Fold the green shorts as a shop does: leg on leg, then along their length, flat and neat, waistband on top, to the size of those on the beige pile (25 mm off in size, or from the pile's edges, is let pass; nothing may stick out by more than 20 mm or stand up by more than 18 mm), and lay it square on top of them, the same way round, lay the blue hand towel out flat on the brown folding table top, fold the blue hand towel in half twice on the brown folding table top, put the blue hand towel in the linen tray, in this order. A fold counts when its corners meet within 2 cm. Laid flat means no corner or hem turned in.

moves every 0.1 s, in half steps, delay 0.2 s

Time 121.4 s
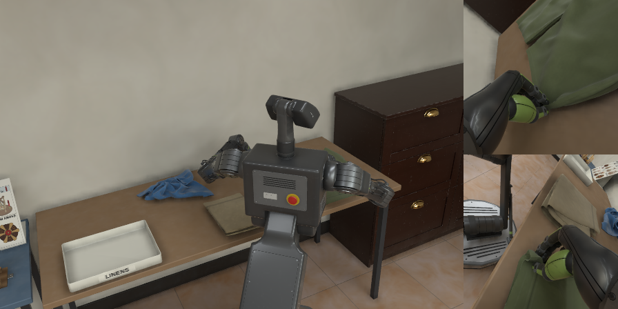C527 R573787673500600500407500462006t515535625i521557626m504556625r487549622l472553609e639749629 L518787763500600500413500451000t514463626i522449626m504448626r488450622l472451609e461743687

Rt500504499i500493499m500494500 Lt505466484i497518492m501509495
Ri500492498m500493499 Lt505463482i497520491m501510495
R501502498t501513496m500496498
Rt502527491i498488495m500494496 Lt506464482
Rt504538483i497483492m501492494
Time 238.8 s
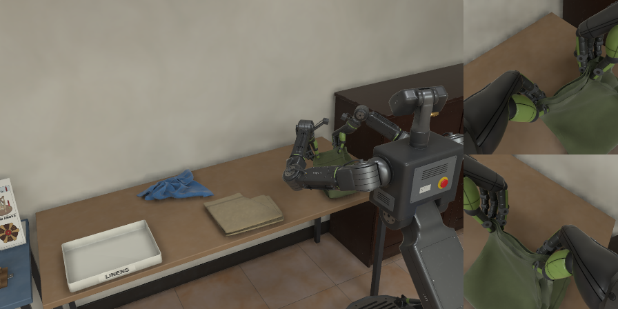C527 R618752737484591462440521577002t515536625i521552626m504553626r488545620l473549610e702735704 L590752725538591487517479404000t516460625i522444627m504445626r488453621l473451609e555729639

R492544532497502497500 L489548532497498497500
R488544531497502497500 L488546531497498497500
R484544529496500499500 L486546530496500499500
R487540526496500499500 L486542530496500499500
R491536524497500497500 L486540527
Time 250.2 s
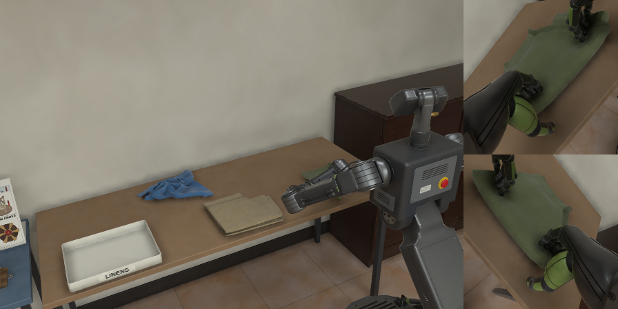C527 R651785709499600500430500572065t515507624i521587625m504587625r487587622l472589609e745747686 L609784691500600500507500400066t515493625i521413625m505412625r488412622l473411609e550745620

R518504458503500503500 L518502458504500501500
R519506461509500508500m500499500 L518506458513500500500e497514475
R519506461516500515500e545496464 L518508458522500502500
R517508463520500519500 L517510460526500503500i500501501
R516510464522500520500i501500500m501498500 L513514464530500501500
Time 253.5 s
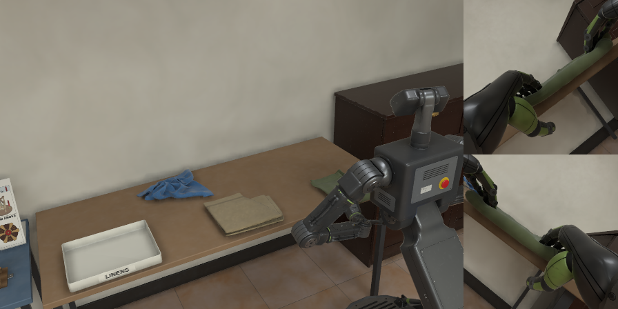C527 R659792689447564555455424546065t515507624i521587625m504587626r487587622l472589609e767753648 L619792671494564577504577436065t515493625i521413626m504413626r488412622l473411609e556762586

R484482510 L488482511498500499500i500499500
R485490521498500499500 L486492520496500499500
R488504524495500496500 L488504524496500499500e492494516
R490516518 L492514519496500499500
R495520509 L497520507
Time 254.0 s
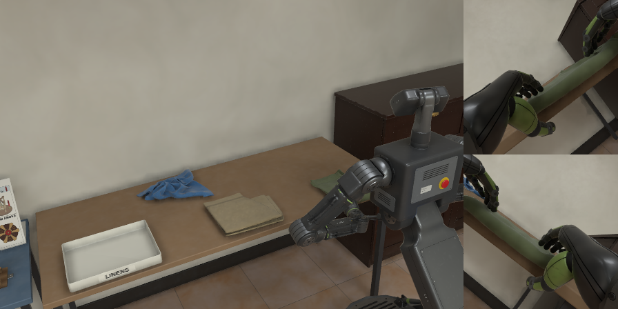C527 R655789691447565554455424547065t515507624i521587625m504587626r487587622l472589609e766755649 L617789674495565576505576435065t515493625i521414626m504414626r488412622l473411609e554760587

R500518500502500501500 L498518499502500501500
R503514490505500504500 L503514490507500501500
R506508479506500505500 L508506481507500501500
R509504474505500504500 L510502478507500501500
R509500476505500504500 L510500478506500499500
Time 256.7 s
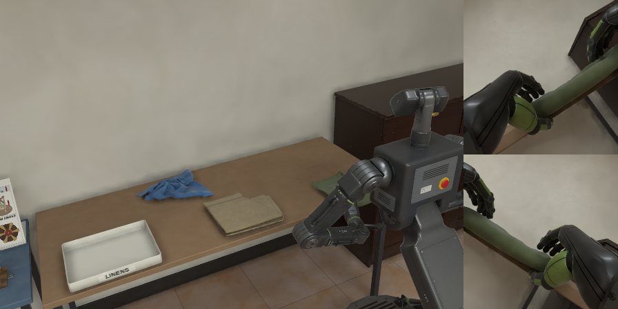C527 R655789689438547563467412534047t515517624i521578625m504579625r487579622l472582609e762759647 L617790673493547588503588453048t515484625i521422625m504422626r488423622l473421610e557763587

Rt500505500i500495500m500495500r500495500l500496500 Lt500495500i500505500m500505500r500505500l500503500
hold
Ri500495500r500495500l500496500 Lt500494500i500505500m500505500r500506500l500503500
Rt500504500i500495500m500496500r500494500l500496500 Lt500495500i500505500m500505500r500506500l500503500
Ri500495500m500496500r500494500l500495500 Lt500496500i500505500m500505500r500506500l500503500
Rt500503500i500495500m500496500r500494500l500495500 Lt500496500i500505500m500506500r500506500l500503500
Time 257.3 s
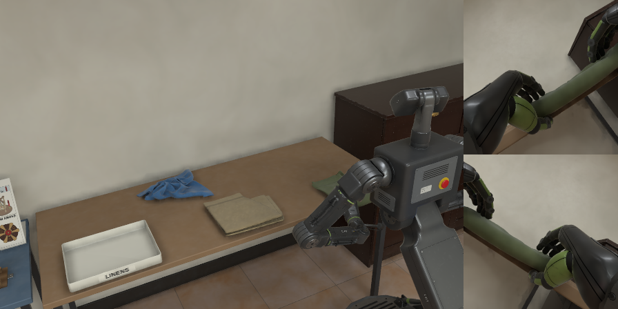C527 R655789689438547563467412534040t515519624i521574625m504575625r487575622l472578609e762759647 L617790673493547588503588453041t515481625i521425625m504426626r488426622l473421610e557763587

Rt499503500i500495500m500496500r500494500l500495500 Lt500495500i500505500m500506500r500506500l500504500
Ri500495500m500496500r500494500l500495500 Lt500495500i500505500m500506500r500506500
Rt500503500i500495500m500496500r500494500l500495500 Lt500495500i500505500m500506500r500506499l500504500
Rt500503500i500495500m500496500r500494500l500495500 Lt500494500i500505500m500506500r500506499l500504500
Rt500504500i500495500m500496500r500494500l500494500 Lt500494500i500505500m500506500r500506500l500504500
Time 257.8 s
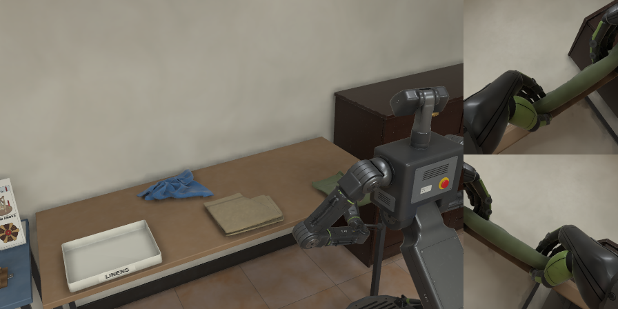C527 R655789689438547563467412534029t515523624i521567625m504569625r487565622l472570609e762759647 L617790673493547588503588453026t515475625i521433625m504434626r488435622l473427610e557763587

Rt500504500i500494500m500496500r500494499l501494500 Lt500494500i500506500m500507499l500505500
Rt500504500i500494499m500496500r500493499l501494500 Lt500493500i500507500m500508499r500505500l500505500
Rt500504500i500493499m500496500r500493499l500494500 Lt500492499i500507499m500508498r500506499l500506500
R500500500t500505500i500494499m500496500l500495500 Lt500496499i500509499m500503499r500506499l500506500
Rt500505500i500494500m500496500r501493499l500494500 Li500509499r500506500l500506500
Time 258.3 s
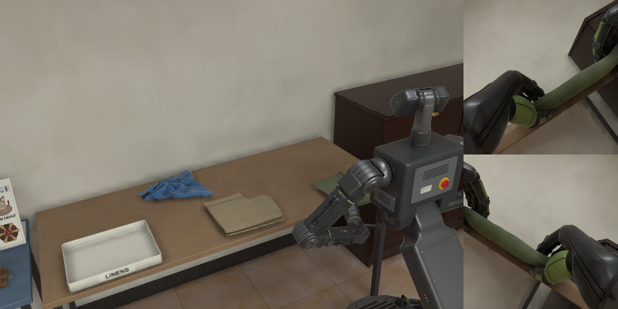C527 R655789689438547563467412534019t515528624i521560626m504563625r487558622l473562609e762759647 L617789673493547588503588453017t515471626i521438626m504440627r488442622l472433610e557763587

Rt500505500i500494500m499495500r501493499l500494500 Lt500491498i499505498m501505498l500510500
Rt500506500i500493499m500495500r501493499l500494500 Lt501478493i499510495m501508496l500509500
Rt500507500m500495500r501498499l500494500 Lt503467487i498516492m501511495
Rt500503499i499496498m500494499 Lt503466484i499519492m501512495
Rm500493499
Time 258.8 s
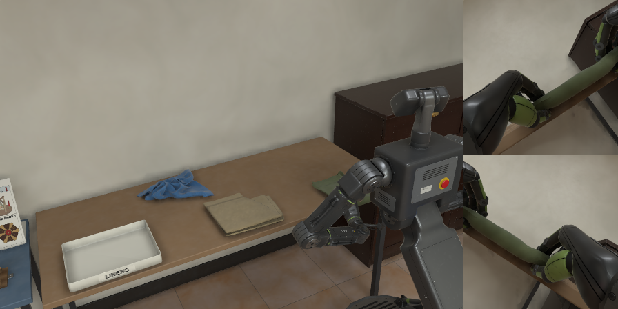C527 R655789689438546563468411533012t515530625i522557627m504557626r487554623l472554610e762759647 L617789673493546588503589454013t516469625i521442627m504442626r487446623l472444610e557763587

Rm500495499
Rt501516496i499490497m500496497r500496498l501500499 Lt502472486
Rt502528491i499484495m501493496r500495498 Li496520492r500504498
Rt504538484i499479491m501490494r501494497 Lt502471486
hold
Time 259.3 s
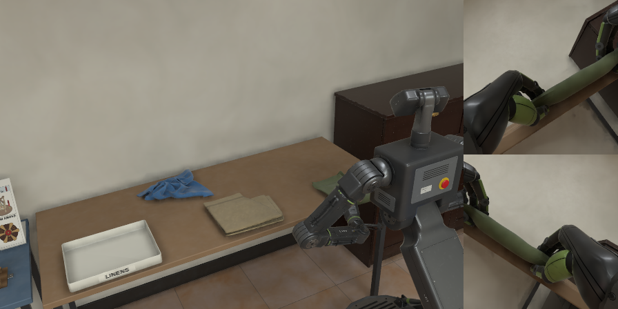C527 R655788689438546564468411533011t515530625i521556626m504555627r488554623l472549610e762758647 L617789673493546589503589454004t518461623i524441626m505442626r487447623l472448610e557763587

Ri499478490 Lr502507497
Rm501489495r501495498 Li500521491
Ll500501500
hold
hold
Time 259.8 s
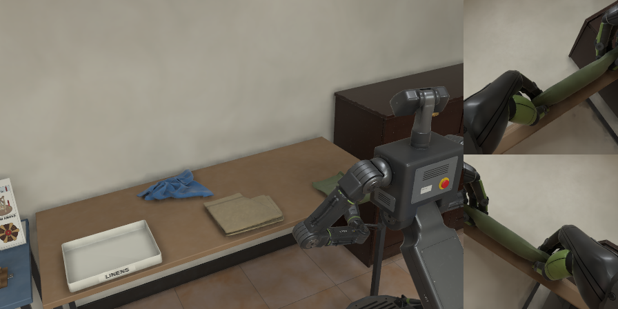C527 R655788689438546564468411533005t516536625i521556627m504556626r488553622l472549609e762759647 L617789673493546589503589454004t517460623i520441626m505442627r488448622l472448610e557763587

Lr500505497
Rm500488494
R499496502 L499498502
R499484502 L498484506r501505498e489492507
R495466506 L495466509
R491450511498500499500 L491452514497500500500
R492438516497500497500 L490444518496500499500m500512494
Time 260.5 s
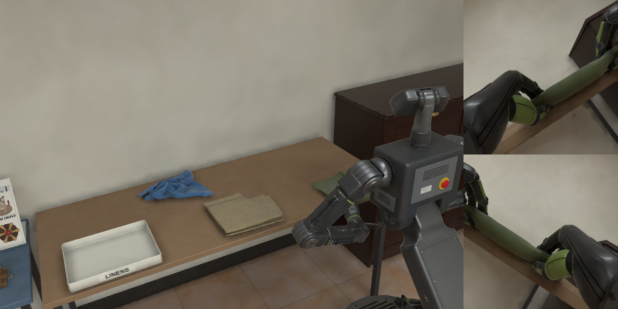C527 R655787689438547563468411533004t517537624i523556627m504555626r488553622l473549609e763758647 L617787673493546588503589454003t518460623i522442626m505443627r487450621l472449610e556762587

R491436524 L490438522
R488436531498500496500 L486438527496500499500
R486438533498500496500 L485440531496500499500e480478522
R485438531495500496500 L484440533496500499500
R482438532495500496500 L481438533494500501500
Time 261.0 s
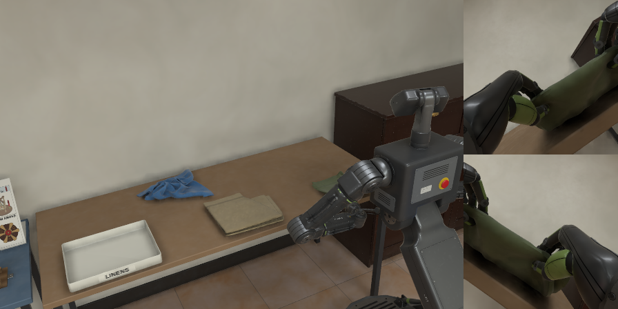C527 R652771694440550562465413536004t517537624i523556627m504555626r488552622l473549609e765755650 L615772679494550586504587450003t518460623i522442626m505443626r488452621l472449610e552758589

R479442532495500496500 L479440535493500499500
R479446532495500496500 L478442536493500499500
R482448535497500495500 L479444535493500499500e481468533
R481448539497500495500 L479444535496500499500
R481448539495500496500 L479446535496500499500
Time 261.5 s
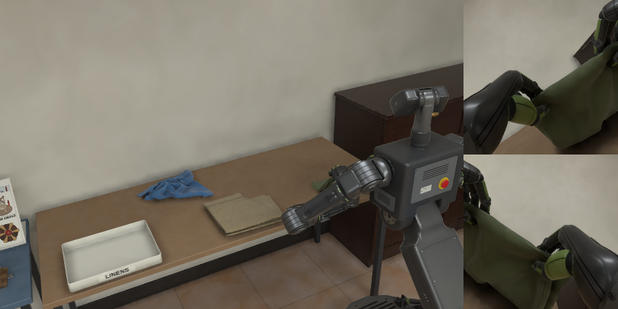C527 R647756703441555560462416539004t517537624i523556627m504555626r488551622l473549609e761754659 L610757688494555583504583445003t518460623i522442626m505443626r488452621l472449610e547751596

R481448536495500496500 L479446535493500499500
R507514482502500501500 L498494499502500501500
hold
R510518482
hold
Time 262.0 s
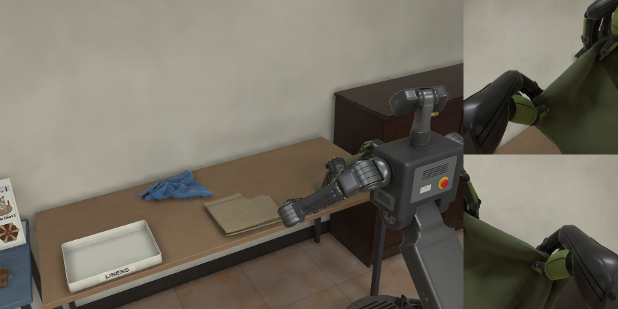C527 R644747710443558558459419541004t517537624i523556627m504555626r488551622l473549609e758752669 L607751693494557582504582443003t518460623i522442626m505443626r488452621l472449610e544747600

hold
L500498500
hold
hold
hold
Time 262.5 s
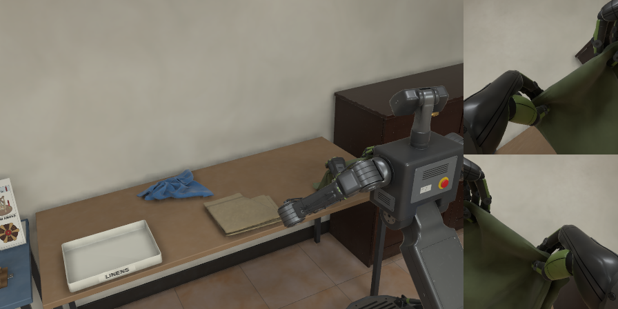C527 R645750708443557558460418541004t518537624i523556627m504555626r488551621l473549609e759753666 L607750693494557582504582443003t518460623i522442626m505443626r488452621l472449610e544747600

hold
hold
R494494508 L495492509498500499500
R489488520500500497500 L491486521497500497500
R485482531497500495500e482486542 L488478531494500498500
R483476540494502495500 L483472537493500499500
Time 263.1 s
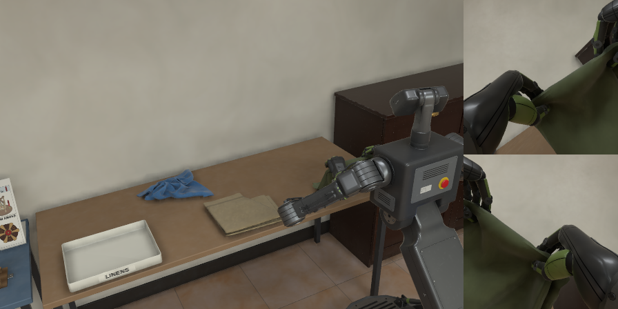C527 R644749709443557558460418541004t518537624i523556627m504555626r488551621l473549609e758753667 L607749694494557582504582443003t518460623i522442626m505443626r488452621l472449610e544747601

R480468543494502495500 L480466543493500499500
R479462542495500496500 L480464543493500499500
R478458539495500496500 L477462541493498499500e489462532
R478458536497500495500 L475460537493500499500
R507506485502500501500 L500496497500500500500
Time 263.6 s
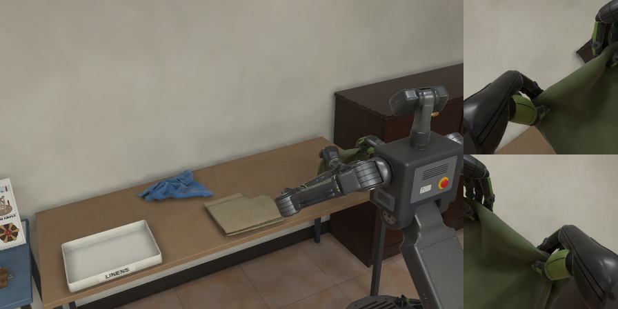C527 R639742721446563556456422545004t518537624i523556627m504555626r488551621l473549609e752749679 L602742705495563578505578437003t518460623i522442626m505443626r488452621l472449610e542741609

R517522470
hold
hold
hold
L500498500
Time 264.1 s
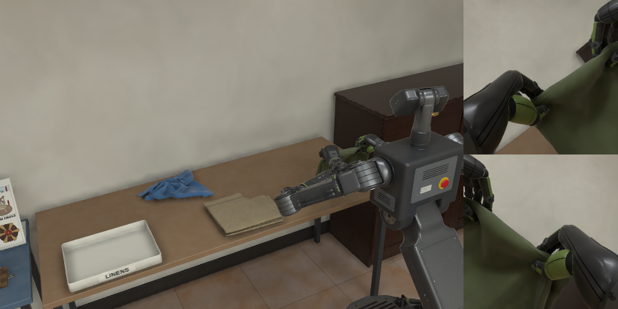C527 R639742720446563556457422546004t518537624i523556627m504555626r488551621l473549609e751749680 L602742705495563577505578437003t518460623i522442626m505443626r488452621l472449610e542740609

hold
hold
hold
hold
hold
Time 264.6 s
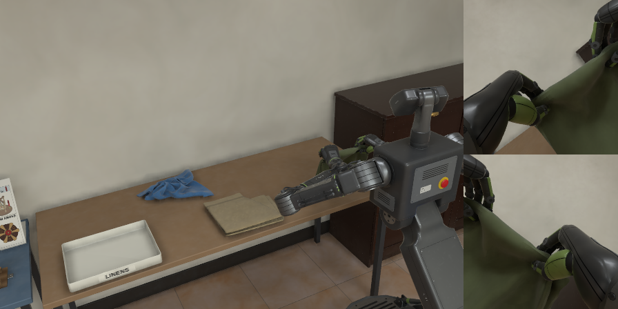C527 R639742721446563556456422546004t518537624i523556627m504555626r488551621l473549609e751749680 L602742705495563577505578437003t518460623i522442626m505443626r488452621l472449610e542740609

hold
hold
hold
hold
hold
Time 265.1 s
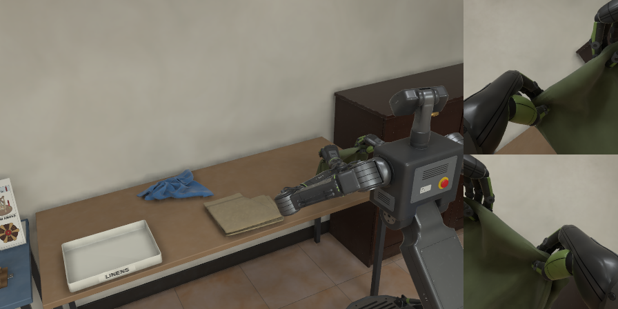C527 R639742721446563556456422546004t518537624i523556627m504555626r488551621l473549609e751749680 L602742705495563577505578437003t518460623i522442626m505443626r488452621l472449610e542740609

hold
hold
hold
hold
hold
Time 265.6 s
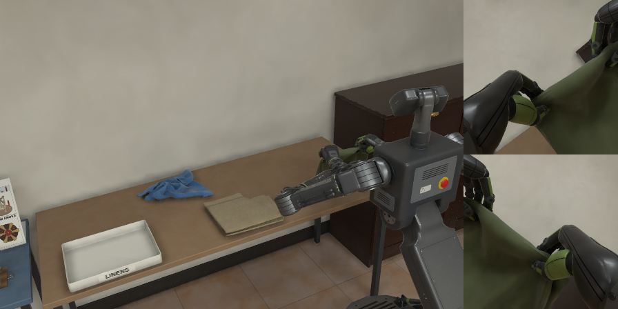C527 R639742721446563556456422546004t518537624i523556627m504555626r488551621l473549609e751749680 L602742705495563577505578437003t518460623i522442626m505443626r488452621l472449610e542740609

hold
hold
hold
hold
R496490502 L499490504
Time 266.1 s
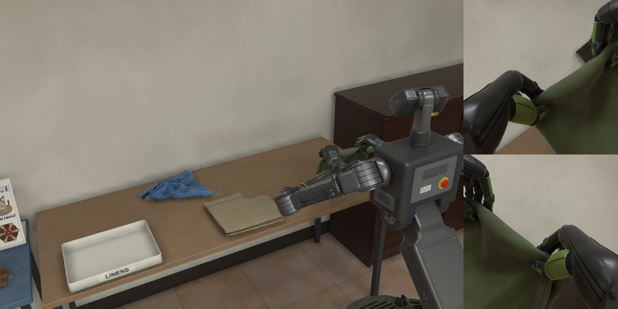C527 R639742721446563556456422546004t518537624i523556627m504555626r488551621l473549609e751749680 L602742705495563577505578437003t518460623i522442626m505443626r488452621l472449610e542740609

R488480508500498497500 L499482514
R482470519498498496500 L494472523497500500500
R481464526497500497500 L490464525
R480456530497500497500 L483458527497500500500
R479452529497500497500 L478456531494500501500
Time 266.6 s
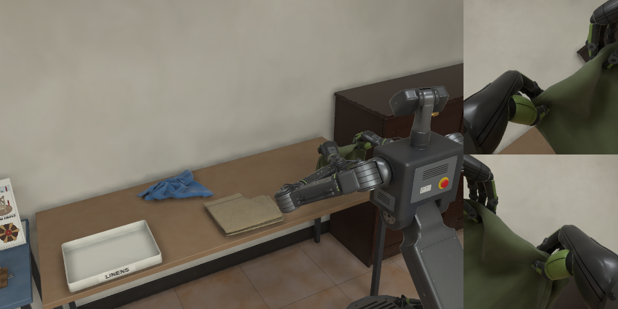C527 R636738724447565554455424546004t518537624i523556627m504555626r488551621l473549609e748747684 L601738709495564577505577436003t518460623i522442626m505443626r488452621l472449610e542738612

R479452529498500496500 L476454532494500501500
R480452528498500496500e471464539 L475454531496500499500e490458518
R482454529497500497500 L477458528496500499500
R479454532 L479456526
R479456532498500499500 L480456528497500500500
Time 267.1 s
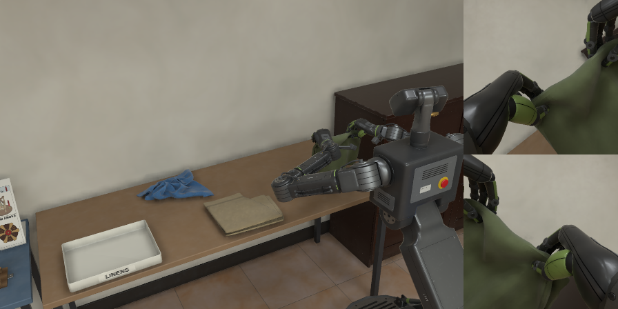C527 R630726733449568553452427548004t518537624i523556627m504555626r488551621l473549609e740740694 L595727718495568573505574432003t518460623i522442626m505443626r488452621l472449610e540729618

R480456530497500497500 L479454529
R479458526 L479456526498500499500
R480462522 L481462520498500499500
R485470516500500500500 L486468514
R490478510 L490474510500500500500e498476506
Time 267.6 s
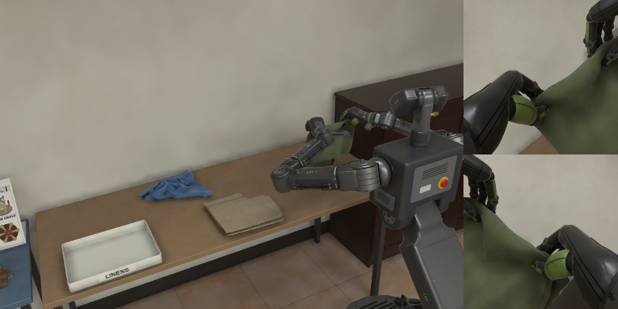C527 R624716742450570551451429550004t518537624i523556627m504555626r488551621l473549609e732732702 L589716726495570571505572430003t518460623i522442626m505443626r488452621l472449610e539720622

R495486503501500498500 L495484503
hold
hold
hold
hold
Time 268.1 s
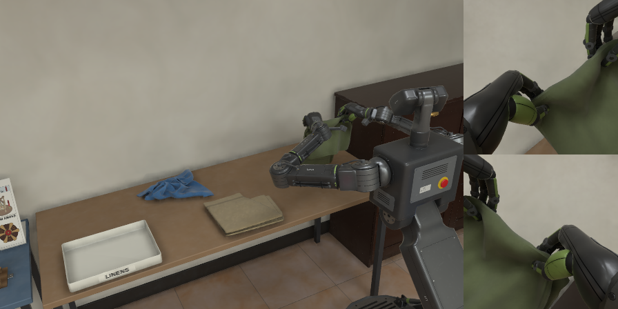C527 R622712744451571550450429550004t518537624i523556627m504555626r488551621l473549609e728729704 L587712728495570571505571430003t518460623i522442626m505443626r488452621l472449610e539716623

hold
R504496495 L501496496
hold
hold
L503498497
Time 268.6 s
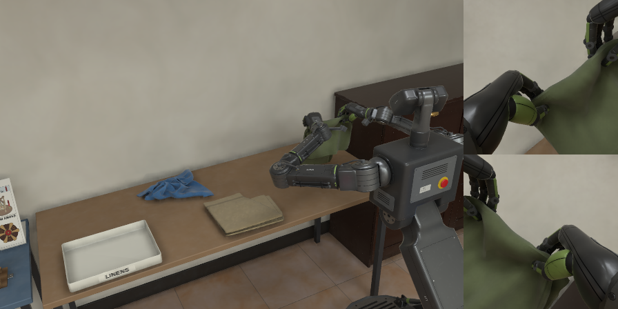C527 R622712744450571551450429550004t518537624i523556627m504555626r488551621l473549609e728729704 L587712728495570571505571430003t518460623i522442626m505443626r488452621l472449610e539716623

hold
hold
hold
hold
hold
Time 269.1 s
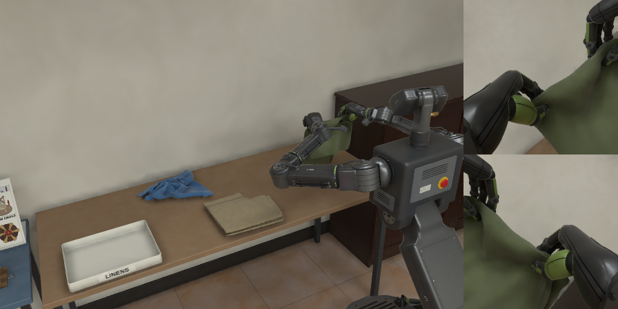C527 R622712744451571551450429550004t518537624i523556627m504555626r488551621l473549609e728729704 L587712728495570571505571430003t518460623i522442626m505443626r488452621l472449610e539716623

hold
hold
hold
hold
hold
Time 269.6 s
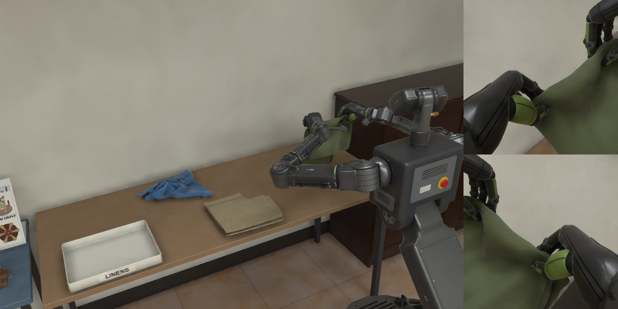C527 R622712744450571551450429550004t518537624i523556627m504555626r488551621l473549609e728729704 L587712728495570571505571430003t518460623i522442626m505443626r488452621l472449610e539716623

hold
B500501500
B500505500
L500496497 B500512500
L497496495500500500500 B500520500
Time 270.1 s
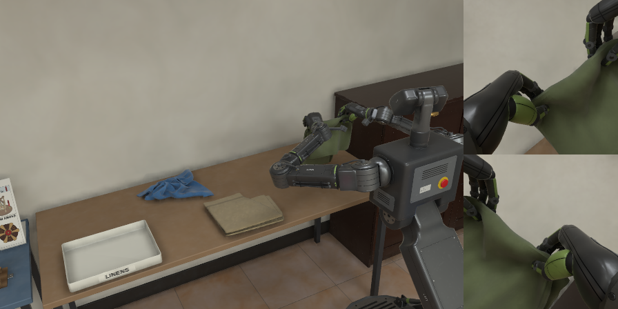C527 R622712744450571551450429550004t518537624i523556627m504555626r488551621l473549609e728729704 L587712728495570571505571430003t518460623i522442626m505443626r488452621l472449610e539716623

B500527500
B500534501
B499540501
B499546501
B500550500
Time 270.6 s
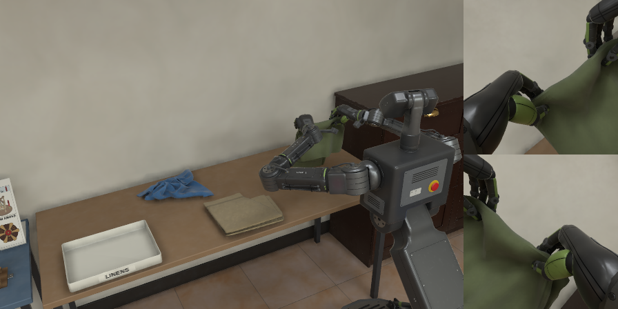C527 R611712739450571550450429550004t518537624i523556627m504555626r488551621l473549609e717729699 L576712723495570571505571430003t518460623i522442626m505443626r488452621l472449610e528716618

B500555500
B499559501
B499562501
B499565501
B499566501
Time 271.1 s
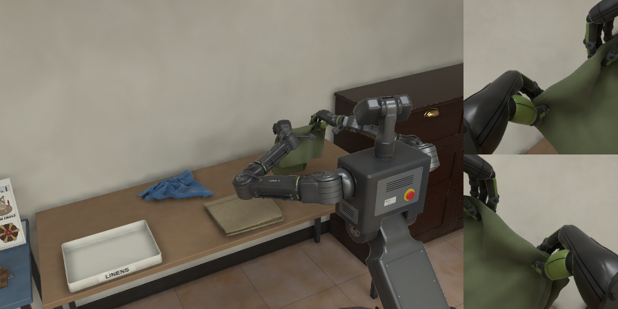C527 R582712725450571550450429550004t518537624i523556627m504555626r488551621l473549609e691729687 L547712710495570571505571430003t518460623i522442626m505443626r488452621l472449610e502716606

B500568501
B500568501
B499566501
B499564501
R504496495 B500561500
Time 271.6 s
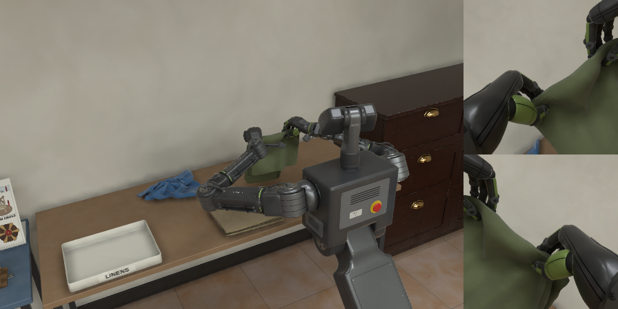C527 R548712710450571550450429550004t518537624i523556627m504555626r488551621l473549609e657729672 L512712694495570571506571430003t518460623i522442626m505443626r488452621l472449610e469716590

B500559500
B499555501
B499551501
B500545501
B500539500
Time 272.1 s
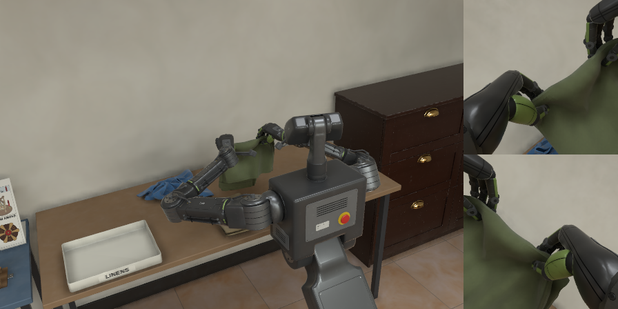C527 R518712696450571550450429550004t518537624i523556627m504555626r488551621l473549609e627729658 L483712680494570571506571430003t518460623i522442626m505443626r488452621l472449610e439716576

B500533500
B500526500
B500518500
B499512500
hold
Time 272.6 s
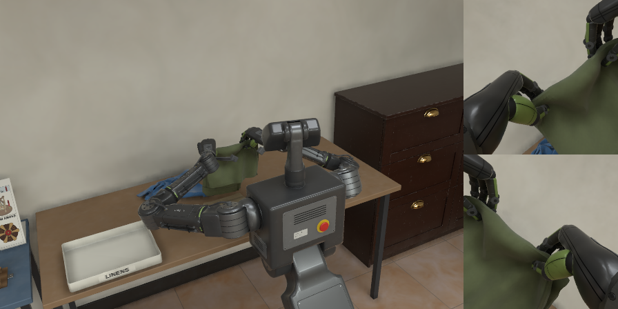C527 R501712688450571550449429549004t518537624i523556627m504555626r488551621l473549609e609729650 L466712672495570571506571430003t518460623i522442626m505443626r488452621l472449610e420716567

hold
hold
hold
hold
hold
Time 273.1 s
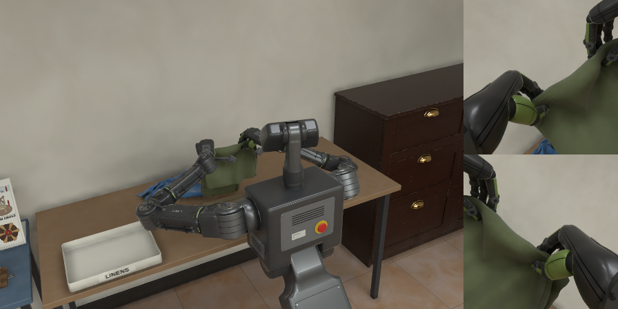C527 R500712687450571550450429550004t518537624i523556627m504555626r488551621l473549609e606729648 L465712671494570571506571430003t518460623i522442626m505443626r488452621l472449610e417716566

hold
hold
hold
hold
hold
hold
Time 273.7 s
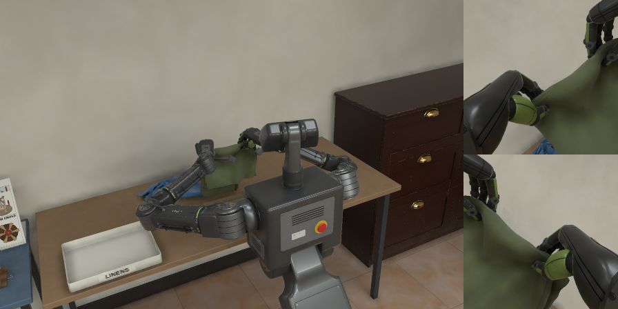C527 R500712687450571550450429549004t518537624i523556627m504555626r488551621l473549609e606729648 L464712671494570571506571430003t518460623i522442626m505443626r488452621l472449610e417716566

hold
hold
hold
hold
hold
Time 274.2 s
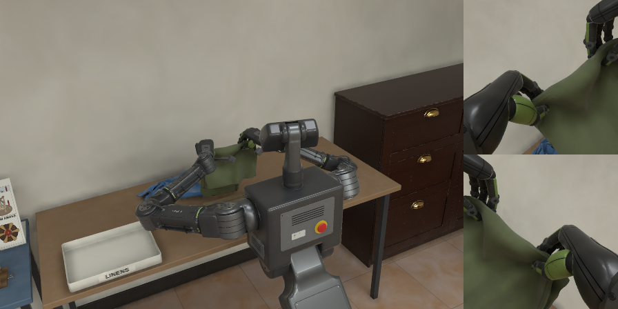C527 R500712687450571550450429550004t518537624i523556627m504555626r488551621l473549609e606729648 L464712671494570571506571430003t518460623i522442626m505443626r488452621l472449610e417716566

hold
R501498506503500503500 L498498506503500500500
R499498514506500505500 L495500516507500501500
R497502523507502508500 L493504525512500502500
R496506527508502509500 L492508529514502501500
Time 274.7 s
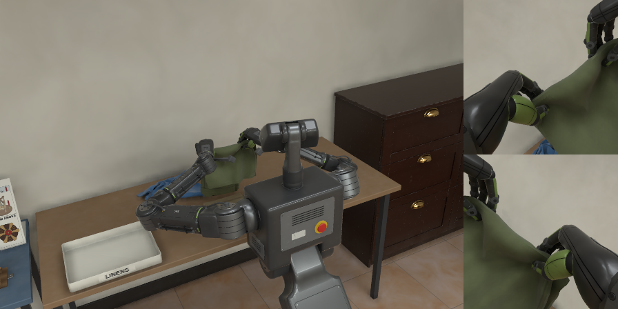C527 R500712688449569551450428548004t518537624i523556627m504555626r488551621l473549609e606729648 L464712672494569572506572431003t518460623i522442626m505443626r488452621l472449610e418716566

R497512529511502512500 L491514534514502501500
R497518526513502513500 L492516532517500501500
R498522524513502513500 L494520526517500501500
R498524522513500513500 L498524522517500501500
R500528516511500512500 L500526516517500501500
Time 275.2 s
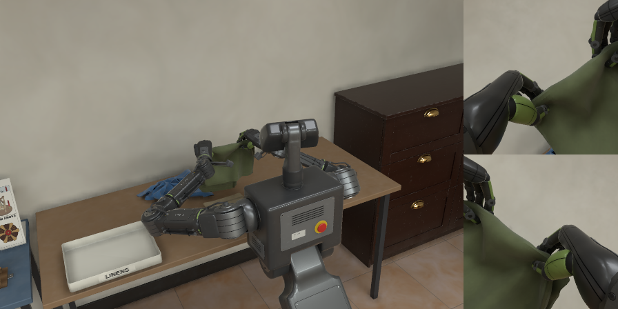C527 R498715696444559558459419542004t518537624i523556627m504555626r488551621l473549609e605736645 L462716682494559581504581441003t518460623i522442626m505443626r488452621l472449610e421724568

R501532511510500510500 L501530511514500501500
R499530507508500509500 L499526507512500502500e520538498
R502522504508502506500 L502520504510500500500
R502510501 L502510501
R501502498502500501500
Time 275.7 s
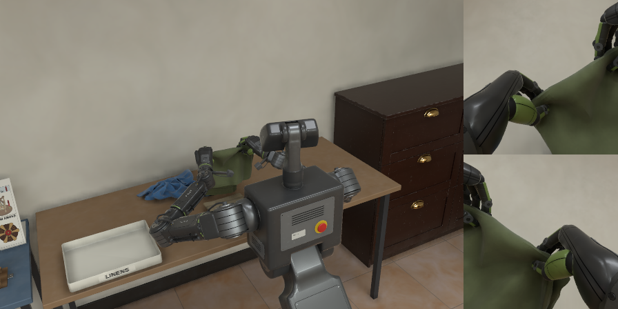C527 R498723701439548562467412535004t518537624i523556627m504555626r488551621l473549609e604748639 L461723686494548587503588452003t518460623i522442626m505443626r488452621l472449610e426736568

hold
hold
hold
hold
hold
